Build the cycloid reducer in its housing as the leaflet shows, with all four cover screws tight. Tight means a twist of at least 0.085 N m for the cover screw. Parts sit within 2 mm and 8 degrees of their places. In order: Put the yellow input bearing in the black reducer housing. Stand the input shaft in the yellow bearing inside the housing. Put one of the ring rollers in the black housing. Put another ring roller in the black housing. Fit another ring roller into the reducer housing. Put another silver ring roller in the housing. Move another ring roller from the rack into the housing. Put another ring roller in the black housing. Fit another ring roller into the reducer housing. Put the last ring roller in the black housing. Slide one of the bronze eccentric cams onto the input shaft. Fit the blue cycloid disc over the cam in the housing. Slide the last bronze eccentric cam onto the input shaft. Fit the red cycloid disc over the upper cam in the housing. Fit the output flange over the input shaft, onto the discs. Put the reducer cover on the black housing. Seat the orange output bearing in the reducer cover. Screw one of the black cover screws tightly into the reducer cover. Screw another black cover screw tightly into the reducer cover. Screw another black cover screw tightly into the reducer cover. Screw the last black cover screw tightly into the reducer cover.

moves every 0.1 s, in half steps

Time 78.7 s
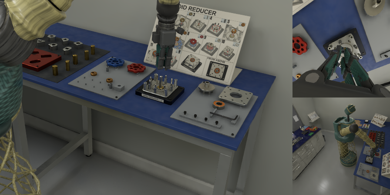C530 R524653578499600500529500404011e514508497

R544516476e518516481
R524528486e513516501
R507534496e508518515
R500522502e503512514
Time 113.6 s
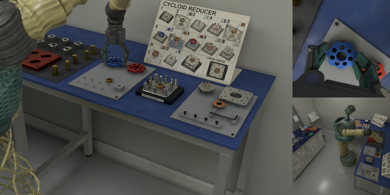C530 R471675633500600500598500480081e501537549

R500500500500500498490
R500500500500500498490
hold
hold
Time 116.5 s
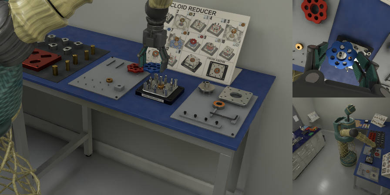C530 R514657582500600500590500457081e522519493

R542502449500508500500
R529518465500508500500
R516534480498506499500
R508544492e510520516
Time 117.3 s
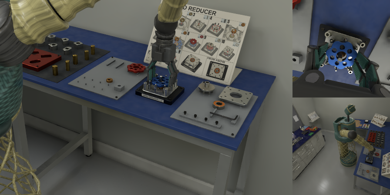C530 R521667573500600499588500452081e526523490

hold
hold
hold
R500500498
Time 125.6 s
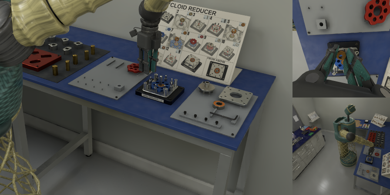C530 R509657577500600500570500571025e529527484

R563490479500434500500e522528444
R554498483500436498500e519528457
R539510489500450498500
R523518495500468500500
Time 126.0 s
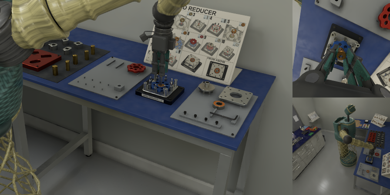C530 R519657574500600500535500594025e533533475

R508514498500484500500
hold
hold
hold
hold
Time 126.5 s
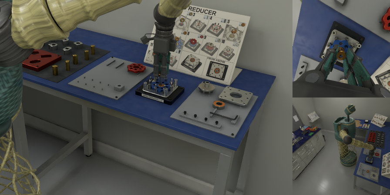C530 R520659573500600500531500595025e534535474

hold
R498502500500498500500
R498506500
R498508500
R500506500
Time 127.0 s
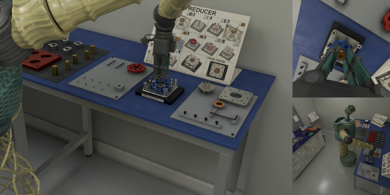C530 R520660573500600500531500595025e534535475

hold
hold
hold
R498514500
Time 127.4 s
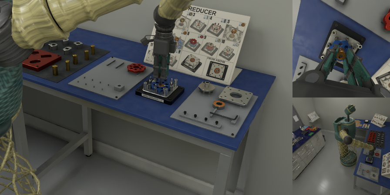C530 R520660573500600500531500595025e534535475

R498530500
R498538500
R500534500e507520511
R498524500
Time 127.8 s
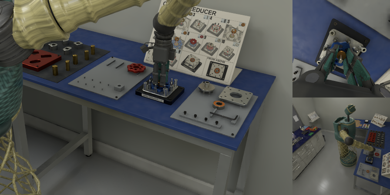C530 R520668573500600500530500595025e535538478

R498512499
hold
hold
hold
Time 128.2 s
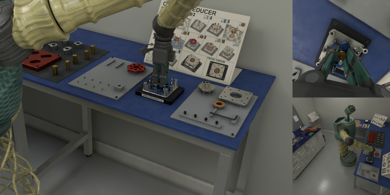C530 R520669573500600500531500595025e535539479

R500500500500500500515
R500500500500500500507
hold
hold
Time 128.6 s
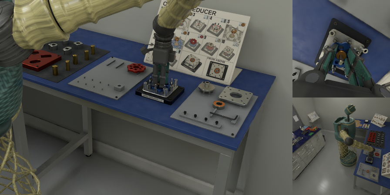C530 R520669573500600500531500595032e535539478

hold
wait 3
R498476500
R498452500500500500540
R497442505500502498540e492474481
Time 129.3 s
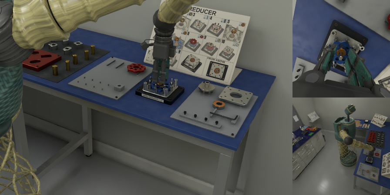C530 R520663573500600501531499595044e534537477

R495446513500508498540
R483466533500524500540
R474484555500540500521
R462502575498550500500e481488587
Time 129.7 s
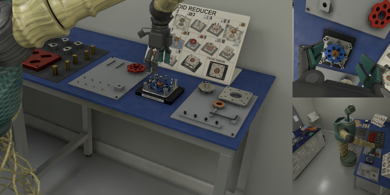C530 R516656582501600500551499586097e531531482

R453514589500556500500e477496604
R453522591500558500500e472498609
R455526589500560500500e466500609
R454530587502560500500e463504605
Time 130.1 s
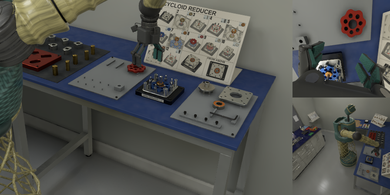C530 R505661602500600499584500555097e525531505

R450534586502558500500e460510604
R457534582502554500500
R465538572502550500500
R478538548502532500500
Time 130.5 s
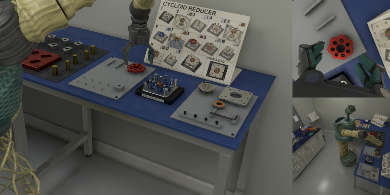C530 R496669619500600499598500518097e516534527

R489536523502514500500
R497524507
hold
R500498498500500500500
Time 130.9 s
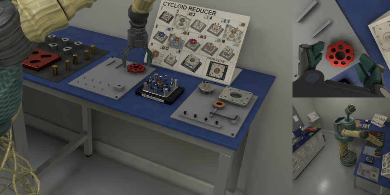C530 R496674620501600500599499515097e514536532

hold
R500500500
R500504498
R501508496
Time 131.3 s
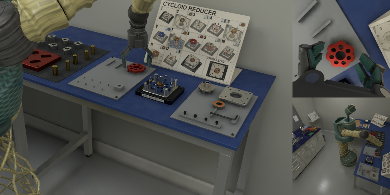C530 R496674620501600500599500515097e514536532

R499508496e509510494
R500506498e505508497
hold
hold
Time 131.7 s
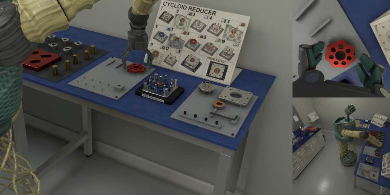C530 R496675620501600500599500515097e515538532

hold
R500500500500500500460
R500500500500500500460
R500500500500500500460
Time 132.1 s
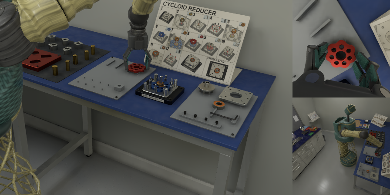C530 R496675620500600500599500515081e515537532

R500502500500500500490
R500502500500500500490
R500502500500500500490
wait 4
R500484500
R500468500
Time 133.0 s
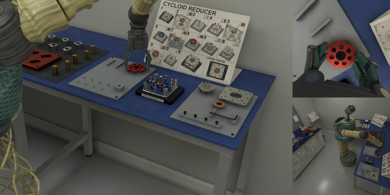C530 R496674620500600500599500515081e515537531

R498456500
R498456500
R500470500
R500490500
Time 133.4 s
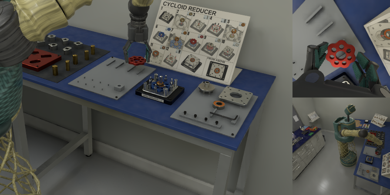C530 R496666620501600500599499515081e514532529

hold
hold
R512494479500512500500e510494479
R524488453500524500500e513480460
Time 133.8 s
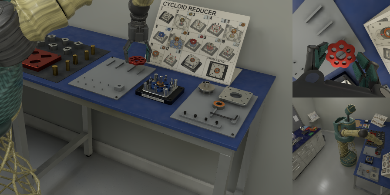C530 R497666618501600500599499511081e515531527

R537480430500530500500e517466439
R542474416500530500500e516460428
R545472411500530500500e516460420
R545472411498530500500e514462419
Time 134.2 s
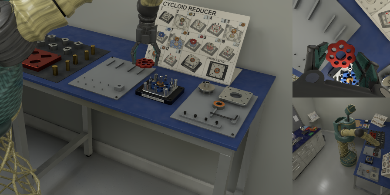C530 R506661601501600501599499488081e518523512

R545476411498530500500e511468422
R543482412498530500500e509470422
R542490416498530500500e508476428
R539498427498528500500e505484443
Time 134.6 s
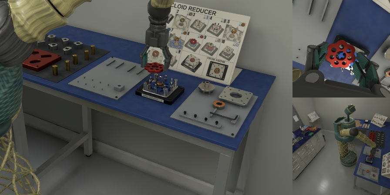C530 R514657584500600501595500469081e521516494

R529514448498526500500e505494470
R515532468500522500500e503504497
R507544486500512498500e504514518
R503544497
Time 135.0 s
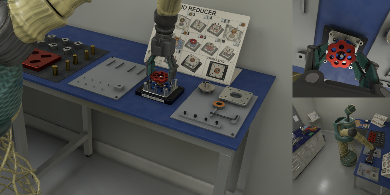C530 R520662574500600500588501452081e522517492

R500526500
R500508500500500500500
hold
hold
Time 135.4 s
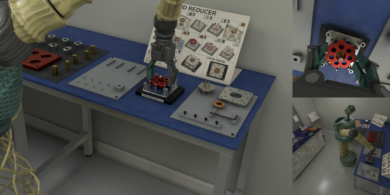C530 R521666573500600500588500452081e522519494

R498500500
R496502501
R496506501
R498510500
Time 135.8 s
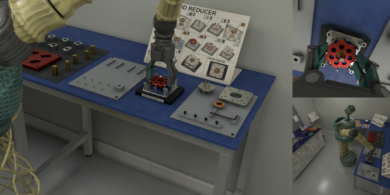C530 R520667574500600500588500452081e522519494

R500508500
hold
hold
hold
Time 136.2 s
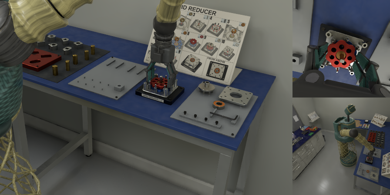C530 R520668574500600500588500452081e522519495

hold
R498500500500500500514
R498500500500500500507
hold
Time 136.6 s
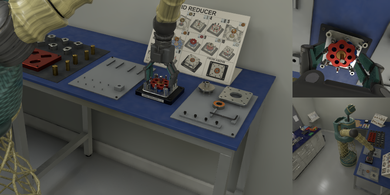C530 R520668574500600500588500452088e522519495

hold
hold
hold
R500474502
R502450501500500500460
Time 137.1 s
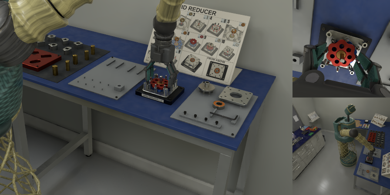C530 R520667574500600500588500452088e522518494

R508444500500498500460e496480464
R517452502500498500460e502490465
R546470506500500500462e510506471
R572488508498500500500e520522479
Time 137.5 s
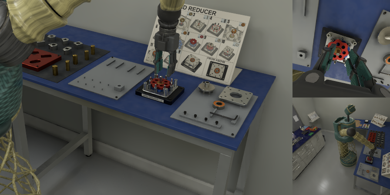C530 R525656574501600500588500453034e522516487

R590504508e527538483
R600512508500498500500
R602516505
R602514505501498498500
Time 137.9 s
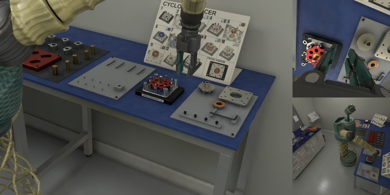C530 R547658576499600500588500453035e528525484

R596516506501498498500e524546498
R584516507e521546503
R563522506500498498500
R538524504
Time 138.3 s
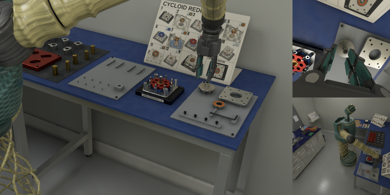C530 R564661577500600500589500454035e533535485

R515516505
hold
R498498500
hold
